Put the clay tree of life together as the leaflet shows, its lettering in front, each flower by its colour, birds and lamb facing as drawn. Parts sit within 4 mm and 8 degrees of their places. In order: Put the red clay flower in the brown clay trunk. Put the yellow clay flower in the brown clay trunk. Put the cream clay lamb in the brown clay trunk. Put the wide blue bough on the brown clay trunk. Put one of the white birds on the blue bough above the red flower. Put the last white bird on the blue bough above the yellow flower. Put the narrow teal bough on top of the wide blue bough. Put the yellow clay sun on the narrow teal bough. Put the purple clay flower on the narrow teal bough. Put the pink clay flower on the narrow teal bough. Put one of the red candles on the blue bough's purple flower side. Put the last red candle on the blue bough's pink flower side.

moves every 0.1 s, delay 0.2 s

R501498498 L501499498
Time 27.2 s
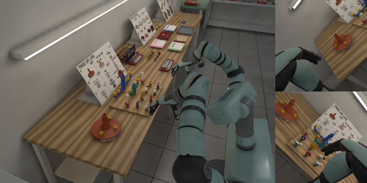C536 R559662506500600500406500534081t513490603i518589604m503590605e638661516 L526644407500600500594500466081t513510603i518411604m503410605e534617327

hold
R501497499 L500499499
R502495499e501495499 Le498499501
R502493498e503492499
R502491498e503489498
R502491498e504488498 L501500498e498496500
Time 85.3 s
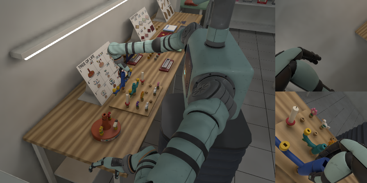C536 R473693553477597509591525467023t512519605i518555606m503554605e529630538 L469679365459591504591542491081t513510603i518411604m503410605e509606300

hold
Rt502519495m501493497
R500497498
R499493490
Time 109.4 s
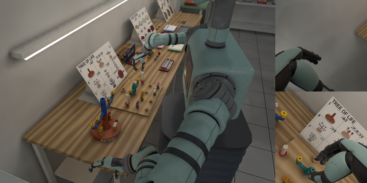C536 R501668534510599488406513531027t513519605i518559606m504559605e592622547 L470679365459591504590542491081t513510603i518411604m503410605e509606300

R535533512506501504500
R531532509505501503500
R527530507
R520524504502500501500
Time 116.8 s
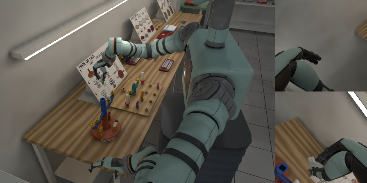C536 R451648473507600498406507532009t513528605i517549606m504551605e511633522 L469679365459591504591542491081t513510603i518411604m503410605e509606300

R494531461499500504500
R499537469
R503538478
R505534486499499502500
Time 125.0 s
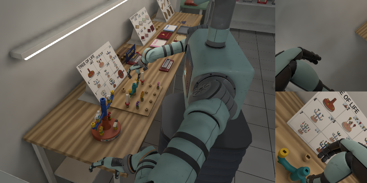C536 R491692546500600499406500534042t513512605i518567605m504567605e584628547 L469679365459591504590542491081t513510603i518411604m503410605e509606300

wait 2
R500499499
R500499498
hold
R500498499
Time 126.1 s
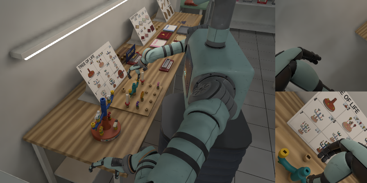C536 R491693546500600500406500534042t513512605i518567605m504567605e584628547 L469679365459591504591542491081t513510603i518411604m503410605e509606300

R500531499
R500528500501500500500
R500520500
R501509499
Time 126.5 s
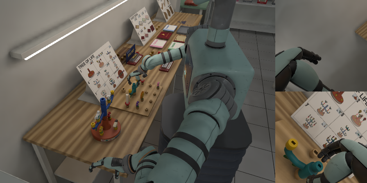C536 R491706546501600500406501534042t513512605i518567605m504567605e582635543 L469679365459591504591542491081t513510603i518411604m503410605e509606300

R501501499
hold
hold
Rt500507500i500495500m500495500
hold
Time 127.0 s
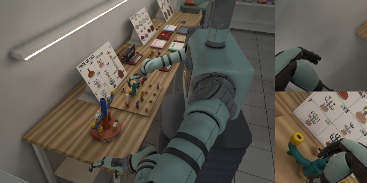C536 R491710546500600500406500534042t513512605i518567605m504567605e582639541 L469679365459591504590542491081t513510603i518411604m503410605e509606300

Ri500495500m500495500
Rt500506500i500495500m500495500
Rt500505500i500495500m500495500
Rt500506500i500495500m500495500
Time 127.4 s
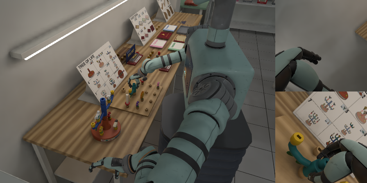C536 R491710546500600500406500534031t513518605i518562605m504562605e582639541 L469679365459591504591542491081t513510603i518411604m503410605e509606300

Rt500503500i500495500m500499500
Rt500505498i500498499m500498499
Rt501512496i500494498m500496498
Rt501518494i499490497m500494498
R501497500t501518494m500494498
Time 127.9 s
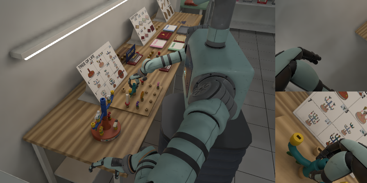C536 R491709546500600500406500534024t513521605i518558606m504559606e582639541 L469679365459591504591542491081t513510603i518411604m503410605e509606300

R501493500t501514496i499491498
R500488499t501511497i500493498m500495498
R500485499
R501482500
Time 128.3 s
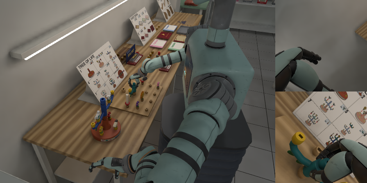C536 R491709546500600500406500534022t513524604i517558605m503559605e582638541 L469679365459591504591542491081t513510603i518411604m503410605e509606300

R501482500t500513496i500492498
R500486499t500515496i499491498m501494499
R500492499t501517495i499490497m501493498
hold
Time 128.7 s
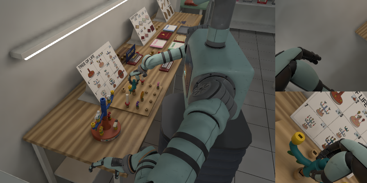C536 R491702546500600500406500534022t513523604i518558605m503558605e583635543 L469679365459591504591542491081t513510603i518411604m503410605e509606300

hold
hold
R496489496
R490479491500499500500
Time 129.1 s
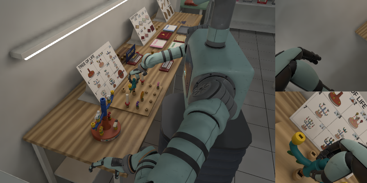C536 R491701546500600500406500534022t513523604i518557605m504558605e583634544 L469679365459591504591542491081t513510603i518411604m503410605e509606300

R485470485
R482463480500499500500
R479459477
R479458476500499500500
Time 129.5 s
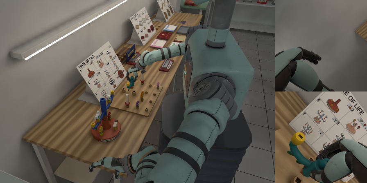C536 R487693542500600500406500534022t513523604i518557605m504558605e580632545 L469679365459591504590542491081t513510603i518411604m503410605e509606300

R479458473500499500500
R479459471500498500500
R480462468
R481464464500499500500
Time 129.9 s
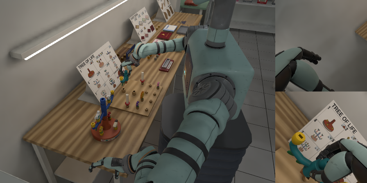C536 R478675531500600501405500533022t513523604i518557605m504558605e570630548 L469679365459591504591542491081t513510603i518411604m503410605e509606300

R483468461500499500500
R485472458500498500500
R485475455
R485477453500498500500
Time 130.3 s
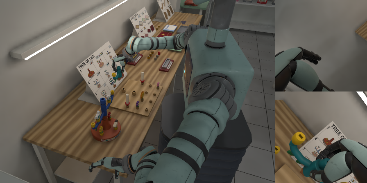C536 R469660516500600501405500531022t513523604i518557605m504558605e554629548 L469679365459591504591542491081t513510603i518411604m503410605e509606300

R484481453e452505478
R484484453500498500500e453506473
R484489451500498500500
R484495451500498501500
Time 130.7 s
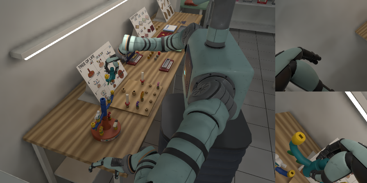C536 R462651496500600502404500529022t513523604i518557605m504558605e533631540 L469679365459591504591542491081t513510603i518411604m503410605e509606300

R486499454500498501500
R490503460500498500500
R495504469500498500500
R498504479
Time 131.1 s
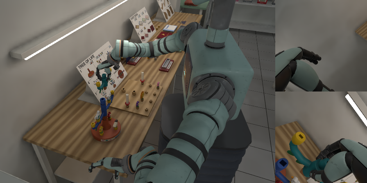C536 R455649474500600502403499526022t513523604i518557605m504558605e515632526 L469679365459591504591542491081t513510603i518411604m503410605e509606300

R500502490500499501500
hold
hold
hold
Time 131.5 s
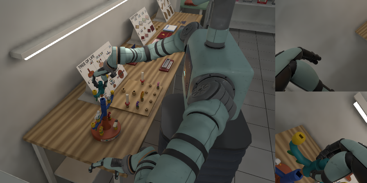C536 R453651464500600503403499524022t513523604i518557605m504558605e510634519 L469679365459591504591542491081t513510603i518411604m503410605e509606300

hold
hold
hold
R502499502
hold
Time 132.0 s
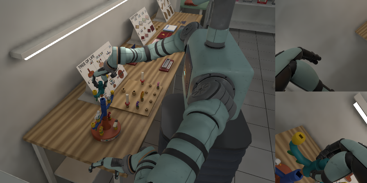C536 R453651464500600503403499524022t513523604i518557605m504558605e510634519 L469679365459591504591542491081t513510603i518411604m503410605e509606300

hold
hold
R501502500
R501506500
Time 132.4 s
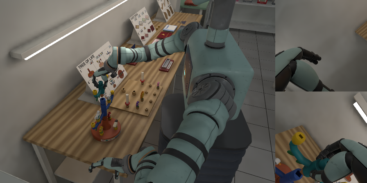C536 R453652464500600503403499524022t513523604i518557605m504558605e510634519 L469679365459591504591542491081t513510603i518411604m503410605e509606300

R502507500501499499500
R502506500
R501504500
R501503501
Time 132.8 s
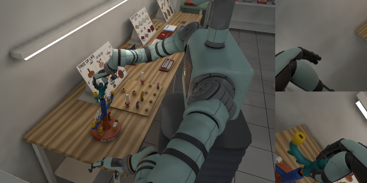C536 R453655464501600504403500523022t513523604i518557605m504558605e511635519 L469679365459591504591542491081t513510603i518411604m503410605e509606300

R501503501
R501503500
hold
hold
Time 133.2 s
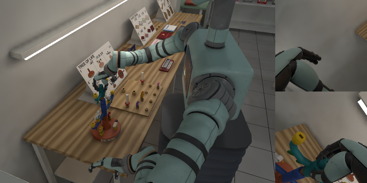C536 R453657464501600504403500523022t513523604i518557605m504558605e512636519 L469679365459591504591542491081t513510603i518411604m503410605e509606300

hold
R502501501
R502504501
R501506501
R501508501
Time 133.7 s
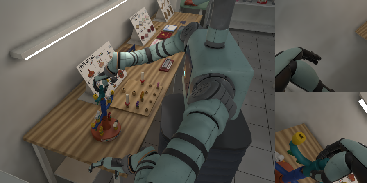C536 R453658464501600504403500523022t513523604i518557605m504558605e512636519 L469679365459591504591542491081t513510603i518411604m503410605e509606300

R501507501
R501504500
R501501500
hold
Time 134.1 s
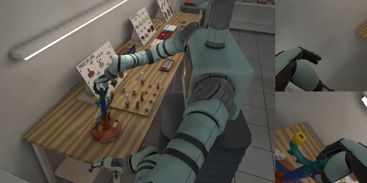C536 R453662464501600504403500523022t513523604i518557605m504558605e514638519 L469679365459591504591542491081t513510603i518411604m503410605e509606300

hold
Rt501508498i500495499m500496499
Rt500499500i500499500m500499500
Ri500501500m500501500
Rt500499500i500502500m500502500
Rt500499500i500502500m500503500
Rt500498500i500503500m500503500
Rt500491500i500507500m500506500
Rt500492500
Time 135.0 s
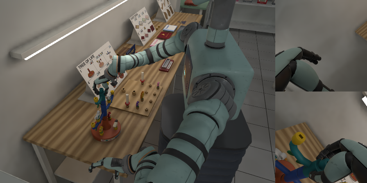C536 R453662464501600504403500523027t513521604i518559605m503560605e514638519 L469679365459591504591542491081t513510603i518411604m503410605e509606300

Ri500503500
Ri500501500
hold
hold
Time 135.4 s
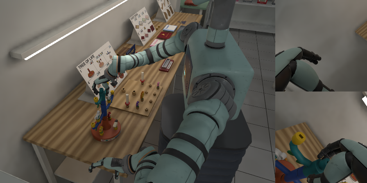C536 R453662464501600504403500523040t513513604i518566605m503566605e514638519 L469679365459591504591542491081t513510603i518411604m503410605e509606300

R502496501
R502491501
R501484501
R501477500
R503476507
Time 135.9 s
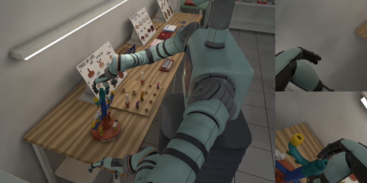C536 R453660464501600504403500523041t513513604i518566605m503566605e513638519 L469679365459591504591542491081t513510603i518411604m503410605e509606300

R506480520499501500500
R509485534498502500500
R512489546498502500500
R515494551498501500500
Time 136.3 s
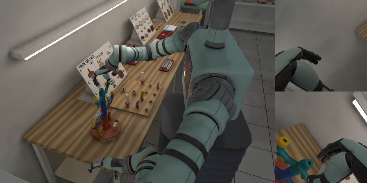C536 R455651470500600503403500524041t513513604i518566605m503566605e513634522 L469679364459591504591542491081t513510603i518411604m503410605e509606300

R517500552498501499500e542496532
R520507549498501499500e547500527
R522515545499501500500
R524522541500501500500
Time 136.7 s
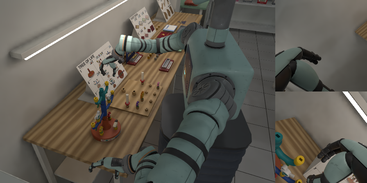C536 R461650492501600499403501525041t513513604i518566605m503566605e528631537 L469679365459591504590542491081t513510603i518411604m503410605e509606300

R527526537500502500500
R529529533500503500500
R530532530501503500500
R532533526501503500500
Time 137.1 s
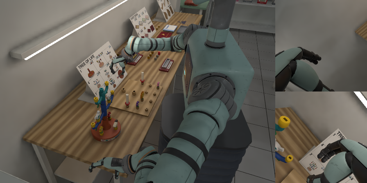C536 R471660510501600498404501527041t513513604i518566605m503566605e551631546 L469679365459591504591542491081t513510603i518411604m503410605e509606300

R534533522501503500500
R536534519502503500500
R537534517
R535532514501502500500
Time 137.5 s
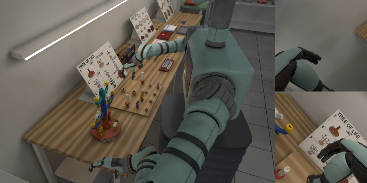C536 R485676521501600499405501531041t513513604i518566605m503566605e572631547 L469679365459591504591542491081t513510603i518411604m503410605e509606300

R533530511
R528525509500501500500
R521518506
R513510503
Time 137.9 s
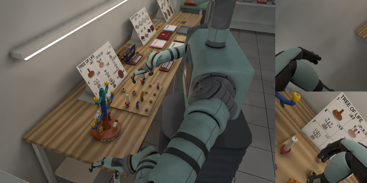C536 R500690528500600500406500533041t513513604i518566605m503566605e590630543 L470679365459591504590542491081t513510603i518411604m503410605e509606300

R506503501
R501500500
hold
hold
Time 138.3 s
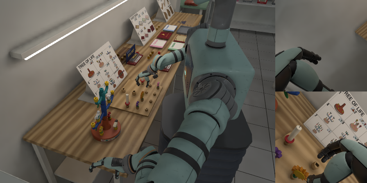C536 R505694529500600500406500534041t513513604i518566605m503566605e596630541 L470679365459591504590542491081t513510603i518411604m503410605e509606300

hold
hold
R499498499
hold
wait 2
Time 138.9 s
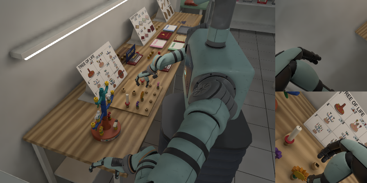C536 R505694529500600500406500534041t513513604i518566605m503566605e595630541 L470679365459591504590542491081t513510603i518411604m503410605e509606300

R500507500t500505500i500495500m500495500
R500517500
R501524499t500505500m500495500
R501528499t500504500i500496501m500496500
R500527499t500504499i500498500m500498499
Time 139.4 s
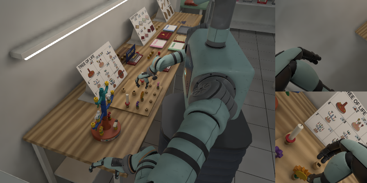C536 R505698529500600500406501534034t513516605i518562605m503563605e595633540 L469679365459591504590542491081t513510603i518411604m503410605e509606300

R500522500t500501500i500499500m500498500
R501516500t500503499i500497499
R501510500t500509498i500494498m500496499
R500504500t500501500i500499500m500499500
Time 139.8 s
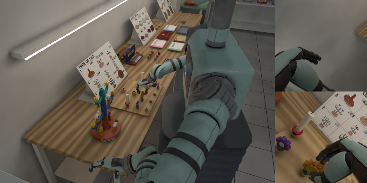C536 R505710529500600500406501534027t513520604i518559605m504559605e594639535 L469679365459591504590542491081t513510603i518411604m503410605e509606300

Rt500498501i500502501m500501500
hold
hold
Rt500504500i500495500m500495500
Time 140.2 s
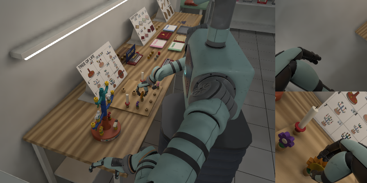C536 R505713529500600500406500534022t513523604i518557605m504558605e594641534 L469679365459591504590542491081t513510603i518411604m503410605e509606300

Rt500505500i500495500m500495500
Rt500505500i500495500m500495500
Rt500504500i500495500m500495500
Rt500504500i500495500m500495500
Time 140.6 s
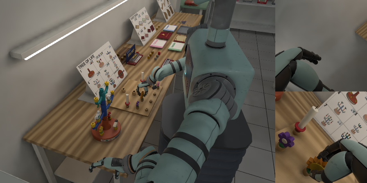C536 R505713529500600500406500534017t513524604i518554605m504555605e594641534 L469679365459591504590542491081t513510603i518411604m503410605e509606300

Rt500504500i500495500m500495500
Rt500504500i500494500m500495500
Rt500502499i500498499m500499499
Rt500508498i499495498m500499499
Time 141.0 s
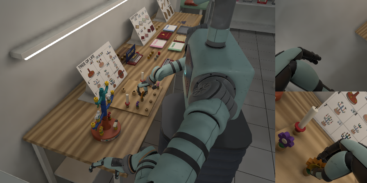C536 R505713529500600500406500534010t513527605i518550606m503550606e594641534 L469679365459591504590542491081t513510603i518411604m503410605e509606300

Rt501513495i499493496m500497498
R501497500t501514495i499492497m500496498
R501495500t501514495i500491497m500495498
R500492500i500490497
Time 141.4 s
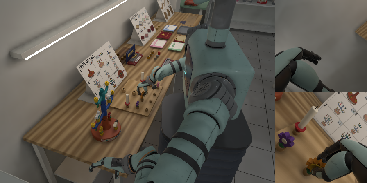C536 R505713529500600500406500534008t513529604i517549605m503550605e594641534 L469679365459591504590542491081t513510603i518411604m503410605e509606300

R500488499t501513496
R500487499
R500487499
R500489500
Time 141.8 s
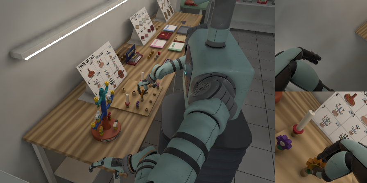C536 R505709529500600500406500534007t513529604i518548606m503549605e594639535 L469679365459591504590542491081t513510603i518411604m503410605e509606300

hold
hold
hold
R494489498
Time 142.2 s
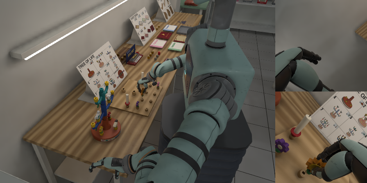C536 R505706529500600500406500534007t513529604i518548606m503549605e595637536 L469679365459591504590542491081t513510603i518411604m503410605e509606300

R487479497
R481470495
R476462493
R473458491
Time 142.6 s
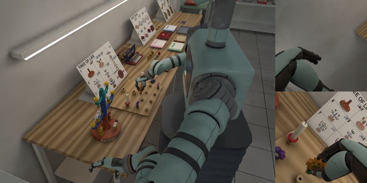C536 R501701528500600500406500534007t513529604i518548606m503549605e593637538 L470679365459591504590542491081t513510603i518411604m503410605e509606300

R471457490
R471456490
R472455489500499500500e463492513
R473456486
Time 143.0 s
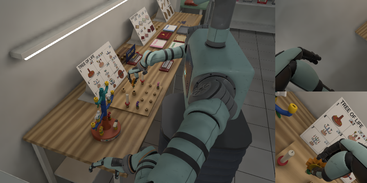C536 R489683524500600500406500534007t513529604i518548606m503549605e582636542 L469679365459591504590542491081t513510603i518411604m503410605e509606300

R473457485
R474457483
R475457479499499500500
R476459475
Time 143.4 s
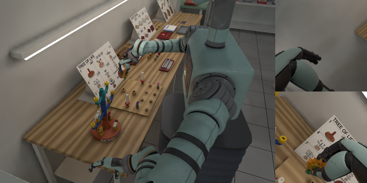C536 R476664517500600500406500533007t513529604i518548606m503549605e564633547 L469679365459591504591542491081t513510603i518411604m503410605e509606300

R478461470500499500500
R479463467500499500500
R479466465499498500500t503514495
R479470462499498500500
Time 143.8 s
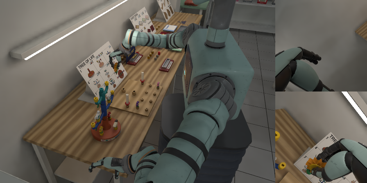C536 R466647505501600500405501532007t513529604i518548606m503549605e543628546 L469679365459591504591542491081t513510603i518411604m503410605e509606300

R480475459500498500500e452487478
R483486454500498500500e456493473
R488496451499498500500e462497471
R492503454499498500500e469501470
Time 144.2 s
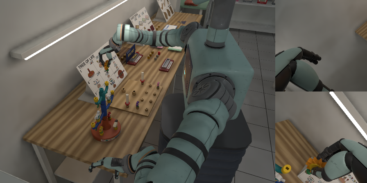C536 R456635488501600500404501530007t513529604i518548606m503549605e521621539 L469679365459591504591542491081t513510603i518411604m503410605e509606300

R495505459e476503473
R497504468e483503478
R499503478
R500501489500499500500
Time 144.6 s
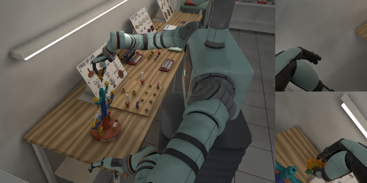C536 R453637468502600500404502528007t513529604i518548606m503549605e507620526 L469679365459591504591542491081t513510603i518411604m503410605e509606300

hold
hold
R502499502499500501500
hold
